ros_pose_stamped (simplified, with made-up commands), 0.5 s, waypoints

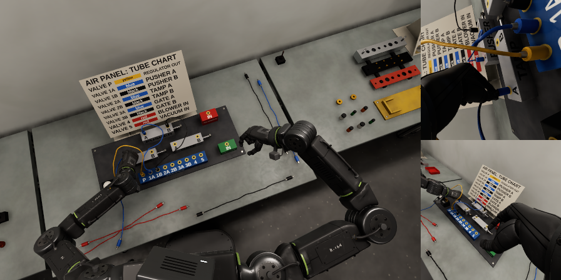R 429 -221 379, -24 35 -90, 82 58 0, 14, tips 12 21 105, 13 58 105, 5 37 62, -8 34 56, -18 33 50. L 530 257 85, 40 59 -70, -81 58 2, 0, tips 12 -35 105, 14 -44 106, 6 -37 54, -8 -34 49, -18 -33 44. Base. Camera 160 -85 1220, 35 -3 -94, -9 -100 -1
right_pose: {position: {x: 0.4290, y: -0.2212, z: 0.3792}, orientation: {x: -0.448, y: -0.867, z: -0.102, w: 0.194}}
right_gripper: {position: 0.0139}
right_thumb: {thumb_x: 0.0124, thumb_y: 0.0207, thumb_z: 0.1046}
right_index: {index_x: 0.0127, index_y: 0.0577, index_z: 0.1054}
right_middle: {middle_x: 0.0053, middle_y: 0.0367, middle_z: 0.0622}
right_ring: {ring_x: -0.0083, ring_y: 0.0339, ring_z: 0.0556}
right_little: {little_x: -0.0178, little_y: 0.0330, little_z: 0.0498}
left_pose: {position: {x: 0.5301, y: 0.2571, z: 0.0854}, orientation: {x: -0.418, y: 0.823, z: 0.185, w: 0.337}}
left_gripper: {position: 0.0000}
left_thumb: {thumb_x: 0.0119, thumb_y: -0.0354, thumb_z: 0.1053}
left_index: {index_x: 0.0137, index_y: -0.0442, index_z: 0.1058}
left_middle: {middle_x: 0.0056, middle_y: -0.0371, middle_z: 0.0537}
left_ring: {ring_x: -0.0081, ring_y: -0.0342, ring_z: 0.0486}
left_little: {little_x: -0.0179, little_y: -0.0331, little_z: 0.0440}
base: {forward: 0.0000, left: 0.0000, turn_left: 0.000}

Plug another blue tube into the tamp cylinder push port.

right_pose: {position: {x: 0.4301, y: -0.2207, z: 0.3791}, orientation: {x: -0.448, y: -0.867, z: -0.101, w: 0.194}}
right_gripper: {position: 0.0144}
right_thumb: {thumb_x: 0.0125, thumb_y: 0.0204, thumb_z: 0.1049}
right_index: {index_x: 0.0121, index_y: 0.0583, index_z: 0.1054}
right_middle: {middle_x: 0.0052, middle_y: 0.0366, middle_z: 0.0622}
right_ring: {ring_x: -0.0083, ring_y: 0.0340, ring_z: 0.0554}
right_little: {little_x: -0.0173, little_y: 0.0331, little_z: 0.0490}
left_pose: {position: {x: 0.5294, y: 0.2592, z: 0.0774}, orientation: {x: -0.417, y: 0.825, z: 0.186, w: 0.334}}
left_thumb: {thumb_x: 0.0160, thumb_y: -0.0632, thumb_z: 0.0921}
left_index: {index_x: 0.0196, index_y: -0.0181, index_z: 0.0920}
left_middle: {middle_x: 0.0056, middle_y: -0.0380, middle_z: 0.0525}
left_ring: {ring_x: -0.0091, ring_y: -0.0361, ring_z: 0.0466}
left_little: {little_x: -0.0179, little_y: -0.0344, little_z: 0.0427}
